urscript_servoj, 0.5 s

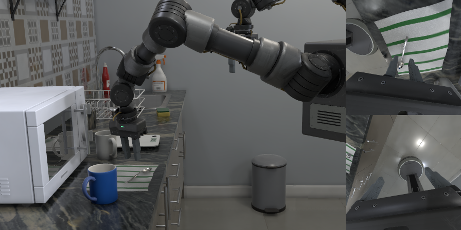R joints 151 -13 -131 89 -28 60 -156, 455 53 321, 0 0 -100, 0 -100 0, 110. L joints -49 135 13 89 -37 32 56, 524 508 80, 3 -14 -99, 96 28 0, 29. Torso joints 710. Camera -552 1252 482, 74 -63 -21, -65 -76 -3
servoj([2.6427, -0.2238, -2.2851, 1.5531, -0.4848, 1.0438, -2.7157]) # right
rq_move(0) # right
servoj([-0.8622, 2.3477, 0.2226, 1.5604, -0.6461, 0.5666, 0.9797]) # left
rq_move(189) # left
set_torso([0.710])

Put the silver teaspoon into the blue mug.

servoj([2.6414, -0.2252, -2.2861, 1.5503, -0.4847, 1.0455, -2.7164]) # right
servoj([-0.9146, 2.3385, 0.2348, 1.5515, -0.6175, 0.5339, 0.9835]) # left
